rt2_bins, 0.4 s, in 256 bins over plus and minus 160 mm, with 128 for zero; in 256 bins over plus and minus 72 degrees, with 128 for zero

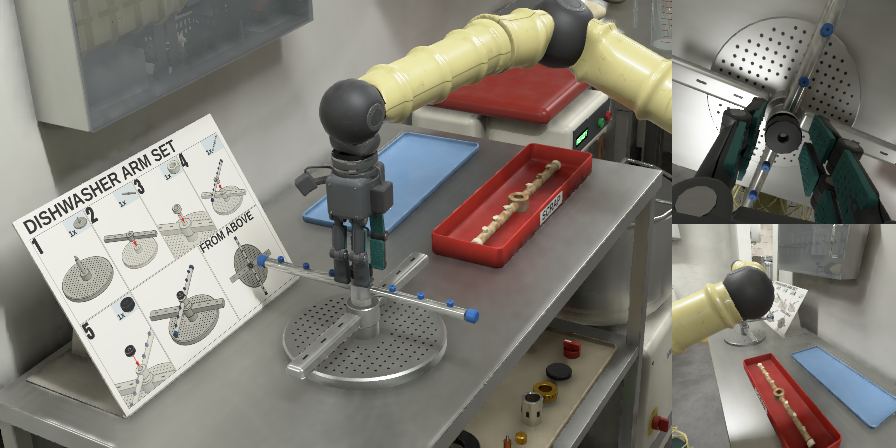R 650 189 132, 0 0 -100, 10 -99 0, 43. Camera -93 1357 906, 49 -74 -46, -85 -53 -6

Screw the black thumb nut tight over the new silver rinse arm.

0 128 128 128 128 128 129 247
